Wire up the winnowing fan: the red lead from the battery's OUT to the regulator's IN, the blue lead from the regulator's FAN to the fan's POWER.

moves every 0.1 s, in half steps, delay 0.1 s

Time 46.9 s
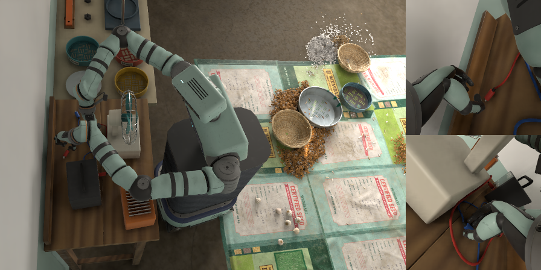C561 R455862432499600499524499403022t513522604i518557606m504557605e479805519 L431851409492597478594500465013t514479590i514442592m505464562e511807357

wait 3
Rt499500500
hold
hold
R504494499
R504486499
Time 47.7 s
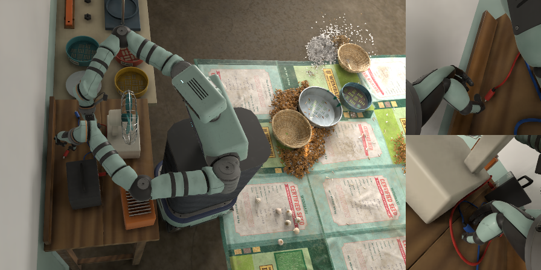C561 R455862432499600499524499403030t512518604i518561606m504560605e479805519 L431851409492597478594500465013t514479590i514442592m505464562e511807357

R502472506500502500500
R497458518500508500500 L506500498
R479444545502518499500m499500500 L506512498498498501500
R466432570501528498500 L506528498499496502500
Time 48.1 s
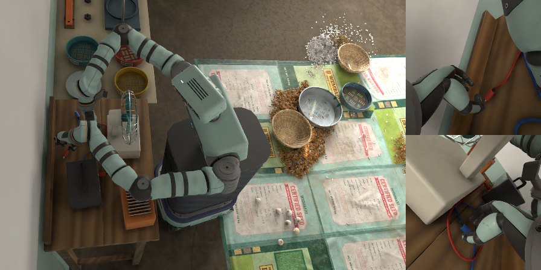C561 R453855435499600499519499402030t512518604i518561606m504560605e482801524 L431852409492597478594500465013t514479590i514442592m505464562e511808357

R475414574501534498500 L507540496501496502500
R493400562502534499500 L507546496t500498500i500502500
R501402554502530499500 L507540496500498500500t500498499i501503499
R501414549502528499500 L507532496t500499500i500502500
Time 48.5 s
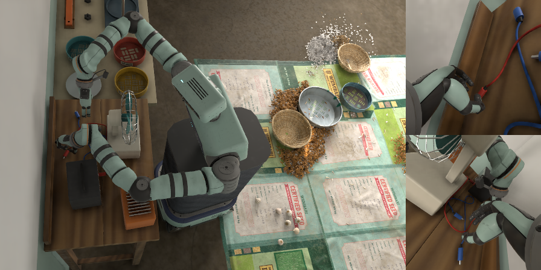C561 R448839449500600500497500400030t512518604i518561606m503560605e490794532 L431860408492597478594501467013t515478590i514443592m505464562e511812357

R500432544500524500500 L506522498t500498499i501503499
R498448536501518502500 L504512499t500499500i500502500
R500462523500512500500 L506504498t500496500i500505500
R503476512500508500500
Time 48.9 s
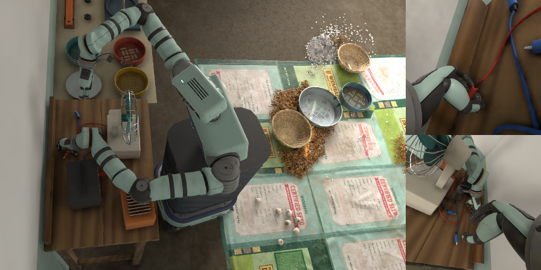C561 R447822460499600500478500403030t512518604i518561606m503560605e499788539 L431866408492597477595500468009t515476590i515446591m505464562e511816357

R503488503 Lt500497501i500504501
Lt500498500i501504500
Lt500502500i500501500
Lt500499498i500503498m500500499
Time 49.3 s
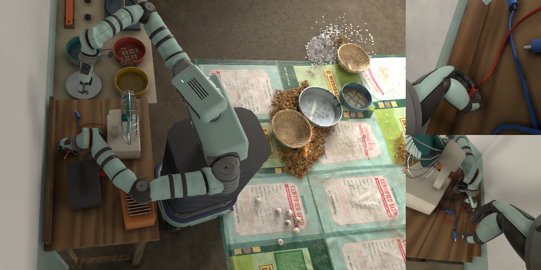C561 R447820461499600500475500403030t512518604i518561606m503560605e500787539 L431866408492597478595501468004t515474591i515450592m505464562e511816357

Lt501494497i501506497m500500497
Lt501491496i502507496
Lt501493497i501506497m500500497
Lt501494498i501505498m500500497
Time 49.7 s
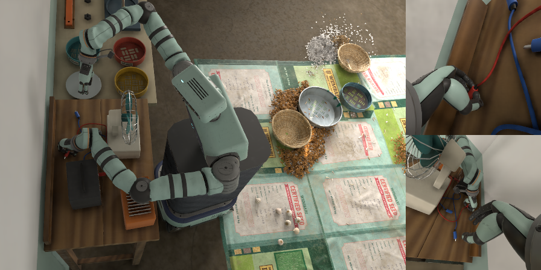C561 R447820461499600500475500403030t512518604i518561606m503560605e500787539 L431866408492597477595500468003t515473589i516451590m505464559e511816357

Lt500497500i500503500
L504492501m500500497
L504486501t500497499
L506472498500502500500m500500498
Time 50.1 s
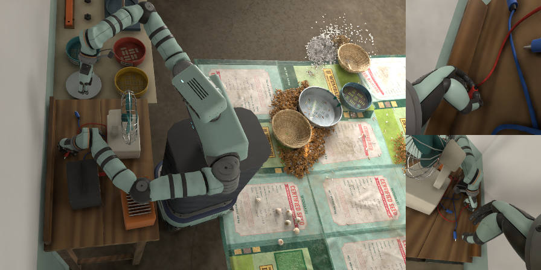C561 R447820461499600500475500403030t512518604i518561606m503560605e500787539 L431865408492597477595500468003t515473590i516451592m505464556e511815357

L507456494502506501500e496480507
L506440492508514500500
L507430488513524501500m500499499
L506432490516534500500t501496498i501505497
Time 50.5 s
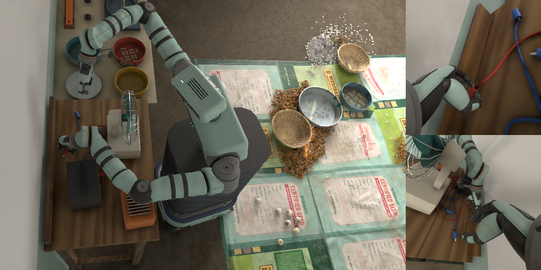C561 R447820461499600500475500403030t512518604i518561606m503560605e500788539 L431857408491598481593501462003t515473590i515451592m506464555e512811354

L504434499520540498500t501495498m500499499
L511434516521542500500t501494497i501506496m500499499
L519434532519540503500t501493497i501507497
L527430544516532504500t501492496i501507496m500500499
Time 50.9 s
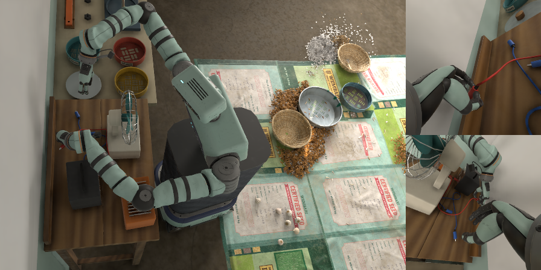C561 R447820461499600500475500403030t512518604i518561606m503560605e500788539 L431842409487599497578508438004t515473590i516451591m505462554e513809348

L530424548510522506500i501508496
L532422541508516508500t501493497i501506497
L534422532507512509500t500496499i500504499
L533420520505508511500t500497499i500503499
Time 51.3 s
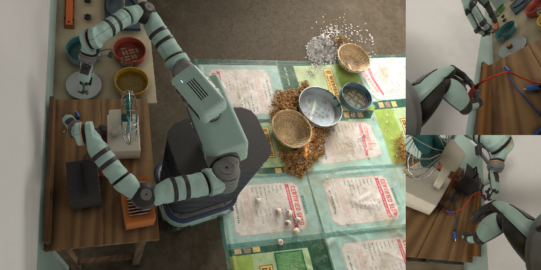C561 R447820461499600500475500403030t512518604i518561606m503560605e500788539 L437824420483598510563519425003t515473590i515451591m505462553e513803349

L528418511506506513500
L526424503503504512500
L525434499503502510500m500500501e502470508
L518454499504500507500
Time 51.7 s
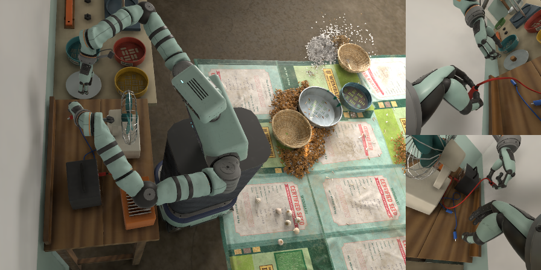C561 R447820461499600500475500403030t512518604i518561606m503560605e500788539 L442807423474596513558526423004t515473590i515451592m505462553e515795347

L515472500
L510486499501500502500
hold
hold
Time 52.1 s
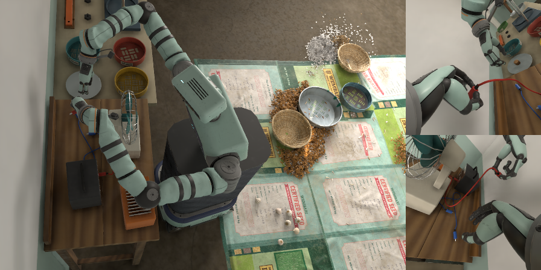C561 R447820461499600500475500403030t512518604i518561606m503560605e500788539 L444801423472595514557529423004t515473590i515451592m505462554e516794346

hold
hold
R507496488t500505500i499493500m500494500 L509498487500502500500
R509492474502502499500t500511500i499488500m500489500 L517498472
R512490453501502498500t501504500i500496499m500499500e467498470 L530498452501504502500
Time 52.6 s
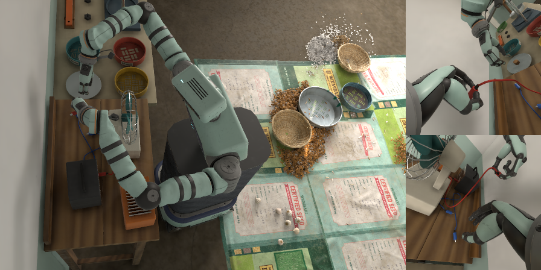C561 R448820459499600500475500403020t512522604i518556606m503555605e498788538 L445801420472595514557528423004t515473590i515451592m505462554e517794343

R516488431499500496500i500497499m500499500 L541498432502508501500
R517484414498498494500t500503500i500497500m500496500 L550498413502512499500i501504497
R521482403498494492500t500504499i500496499m501497499 L560502404504516499500t501495498i501505497m500500499
R526482399497492490500t501510497i500493498m501496498 L570514410506518498500t501494498i501506497
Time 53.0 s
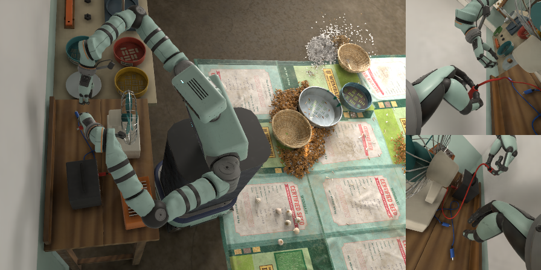C561 R451817441504600500477501403012t513526604i518551605m503552605e488786527 L456802403472594518550531419004t515473590i515451591m505462553e525799327

R534480399499494490500t500503500i500498500m500498500 L581526419506520498500t501493497i501507497
R540476399499496490500t500502500i500498500m500498500e457492421 L591534433506522498500t501492496i502507496
R547474400502498491500t500506499i500496499m500497500e464486417 L598536448508522498500i502508496
R551474401502500493500t499498500i500501500m500501500e472482414 L602540463508522498500t501491497i502509496
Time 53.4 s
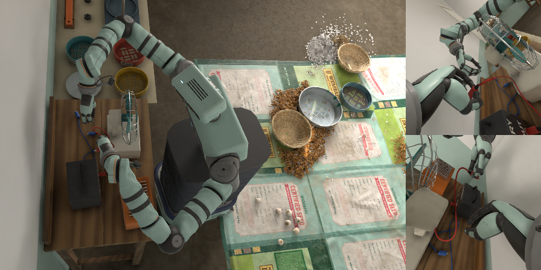C561 R459812419513599501480504402004t513531603i518547604m504549605e479782509 L474809388475593527537535414003t515473590i516452591m505462553e541810311

R552476402502504493500t500503499i500498500m500499500e481478416 L604542477506522498500t501491497
R555478408505510495500t499496502i500504502m500501501e489474418 L606544487505522496500
R559480415506514498500i500502501e497474422 L606544493503520497500
R563488414506516498500 L605546496501518498500
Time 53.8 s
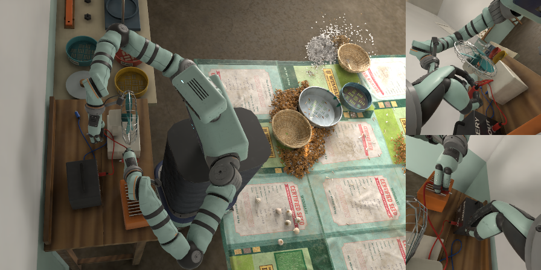C561 R469808400517599504476508403005t513531604i518548605m504550605e477776495 L494817385479592533525538411003t515473590i517452592m505462553e554816304

R566494411506520500500t500499500 L602546494501516498500
R574504407507524502500 L597548481500514500500
R582514406507528502500 L591550468498510501500
R579526411504528505500 L576548452494506500500
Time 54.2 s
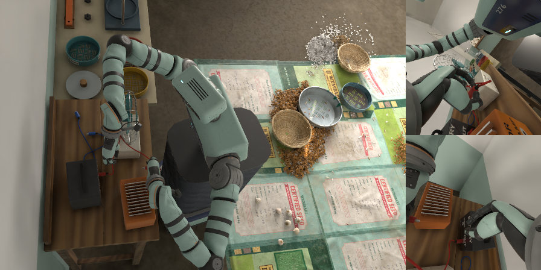C561 R486809378518598508457515411007t512529604i518549605m504550605e483766469 L518830382482592534515537408003t515473590i517452592m505462553e579822298

R570536418502526506500 L561544437492502500500
R560548425498524507500 L551540423490496503500
R554554433496522507500e534502430 L543534415488492503500
R545552444495518505500 L531526419488492503500
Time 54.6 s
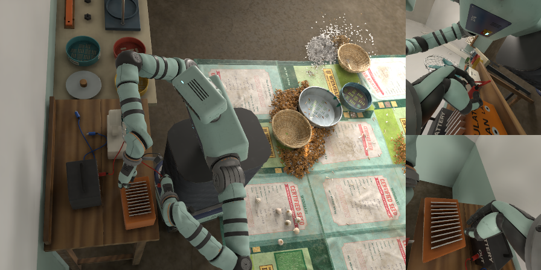C561 R498818362515599506443513419007t512529604i518549605m504550605e490763454 L527837369479594528516532407003t515472590i517452592m505462553e598822298

R535548453495512505500 L522520430489492505500
R524538466495508504500 L516514446490492503500
R516528477497506503500 L511508459494494502500
R511518487 L510504476496496501500
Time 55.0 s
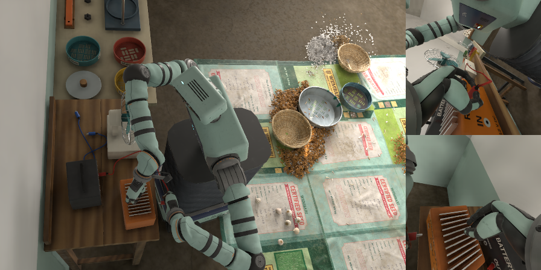C561 R505828353512599502435509425007t512529604i518549605m504550605e499764440 L531842354475595520521526406003t515472590i517452592m505462553e613828302

R508510492498502501500 L509502487t502492497i499508495
L507500494498498501500t502495498i499505497
R504500499 Lt502496499i499504498
hold
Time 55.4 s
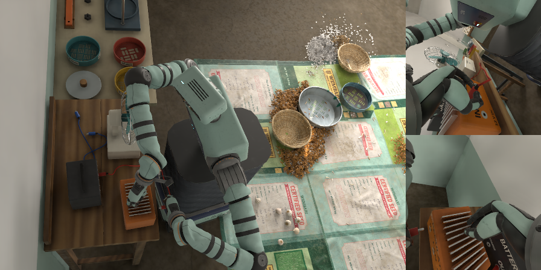C561 R505829352512599501434508425007t512529604i518549605m504550605e499765439 L531842352474595518523524406003t516473590i515452592m505462553e614828303

Lm500500501
hold
hold
hold
R509506493 L503514495500502500500
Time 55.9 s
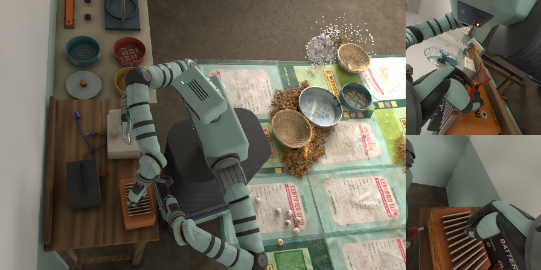C561 R505829352512599501434508425007t512529604i518549605m504550605e499765439 L531842352474595518523524406004t516473591i515452592m505462553e615828303

R515512486 L499530490501504502500
R516516483 L497540488501504502500
R515518486 L495546489500504500500t500495498
R510516491 L493542491t500494497i501505497
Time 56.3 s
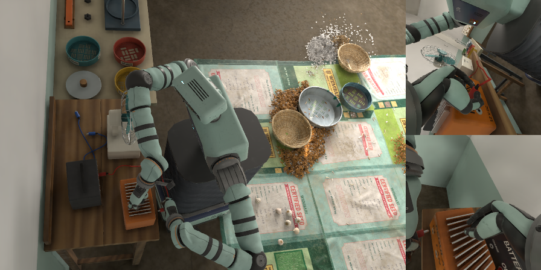C561 R507832349512599501434508425007t512529604i518549605m504550605e500766436 L530848351474595519520525405004t516473591i515452592m505462553e614831303

R507514494 L496532493t500493497i501506497m500500499
R505516496 L500520494t500492496i501507496
R505520496500498500500 L503512495t500493497i501506497
R505522496i500502501 L503506497t500496498i501504498
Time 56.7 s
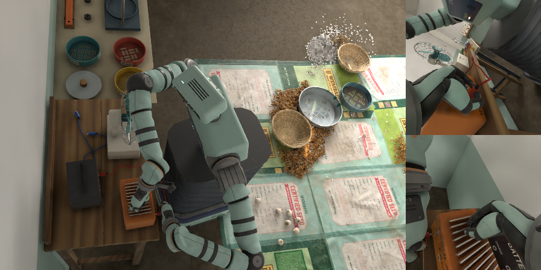C561 R508834348511599500434507425005t512529604i517547605m504547604e501768434 L528856349474595519520524405003t516473590i515452592m505462553e614835304

R506522498i500504501m500504502
Rm499505503 Lm500500501
Ri501506502m499506503
Rm499507504
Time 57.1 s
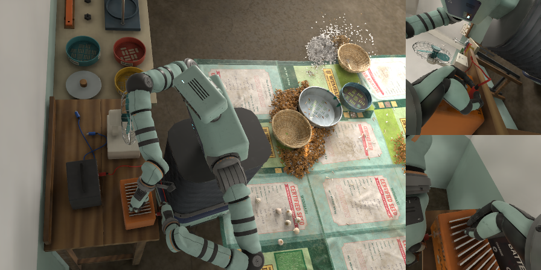C561 R508834347511599499434507425004t512529604i517546604m504546603e501768434 L528857349474595519520524405004t516473590i516452592m505462553e613835304

Ri501507503
Ri501508503m500508504
Rm500509505 L501500496
Ri501509503m500509505 L498500494502500499500
Ri501509503m499510505 L496500493
Ri501510503 L496500493
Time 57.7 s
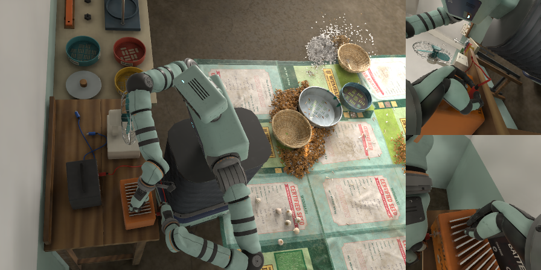C561 R508834348511599499434506425004t513529604i518547604m504547604e501768434 L528857349475595519520525405004t516473590i516452592m505462554e613835304

Rm499511505 L496500495
Ri501511503 L497500497t500495498
Rm499511505 Lt500494497i501505497
Rm499512505 Lt500493497i501506497m500500499
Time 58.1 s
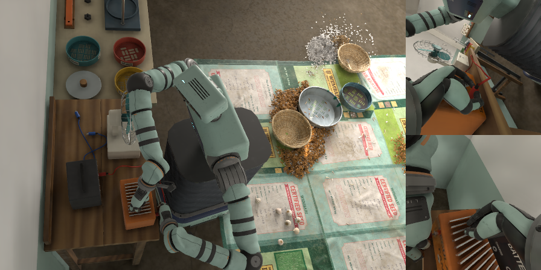C561 R508834348511599499434506425005t513529604i517547605m503547604e501768434 L527857349475595519520525405004t516473590i516452592m505462554e611835303

Ri501511502 Lt500492497i501507496
Ri502512502 Lt499491497i501508496
Rm499513505 Lt500488495i502511494
Rm499513506 L501500496t501482490i504516489m500500501
L498500494t502478486i505520485
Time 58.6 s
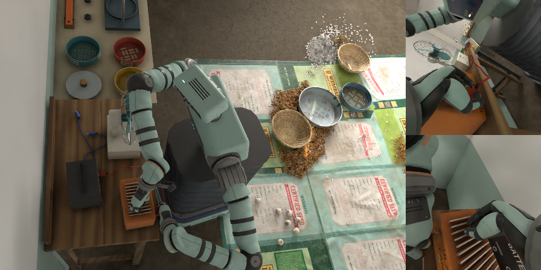C561 R508834348511599499434506425006t513530604i518549605m503548604e501768434 L527856349475595519520525405003t516472590i515452591m505462553e611835303

R506524498i501511503m500513506 L496500493
R508524500m500514506 L494500493t501479487
R510524497 L492500492m500500499
R510526497 L489500491
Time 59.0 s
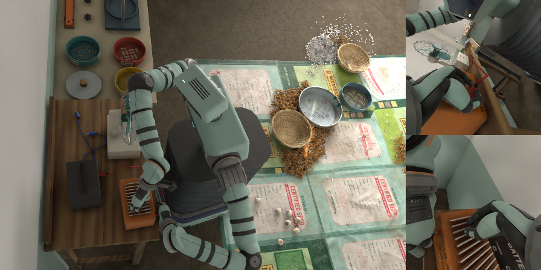C561 R508833348510599499434506425008t513530604i518551606m503550605e501768434 L526856349475595519520525405001t518471589i515452591m505462554e610835303

R510528497 L489500489
R509528495m500510505 L486502487
Ri500505501 L487502489
Ri500503501m500508505 L487504491
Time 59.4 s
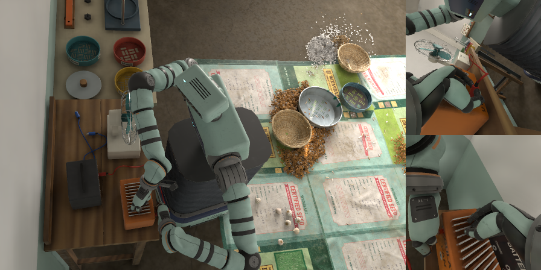C561 R509833348510600499434505425012t513529604i518555607m503553606e501767434 L525856349475595519519525405001t519471589i515452591m506462553e609835302

R506530498i500501501m500507505
Ri501500500
Ri500499500m500506504 L493502491
Ri500498499m500506504
Ri500497499m500506504 L493502491500500500500
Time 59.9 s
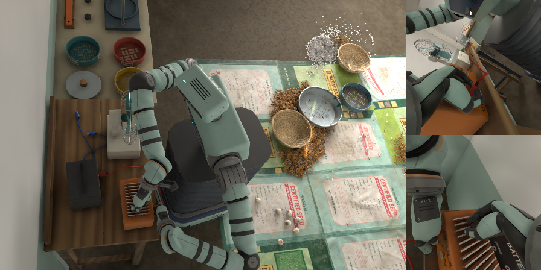C561 R509833348509600499434505425011t513529604i518554607m503552606e501767434 L524856348474595519519525405001t520470589i515452591m506462553e608835302

R504530499i500496499m500505504 L498502492501506502500
R502530499i500496499 L502502491501514502500
R502528499m500505504 L504502491501518502500
R502528501503500497500 L504502493499518504500
